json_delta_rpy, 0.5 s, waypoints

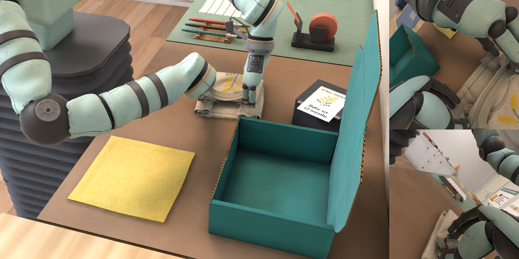R 430 -46 43, 0 30 -95, -3 95 30, 26, tips 13 20 104, 18 59 105, 4 58 105. L 541 -31 46, 0 33 -94, -7 94 33, 27, tips 12 -20 105, 18 -59 106, 4 -59 105. Base. Camera 657 -894 642, -22 74 -63, 96 28 0

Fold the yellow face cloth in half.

{"right": {"position": {"x": 2.3, "y": -53.1, "z": 1.9}, "rotation": {"roll": -17.4, "pitch": -0.1, "yaw": -1.2}, "thumb": {"thumb_x": 0.1, "thumb_y": 0.4, "thumb_z": -0.1}, "index": {"index_x": 0.0, "index_y": 0.7, "index_z": -0.2}, "middle": {"middle_x": 0.0, "middle_y": -0.1, "middle_z": 0.0}}, "left": {"position": {"x": 3.3, "y": -49.3, "z": 1.6}, "rotation": {"roll": -20.5, "pitch": 0.2, "yaw": 0.3}, "thumb": {"thumb_x": 0.0, "thumb_y": -0.1, "thumb_z": 0.0}}}
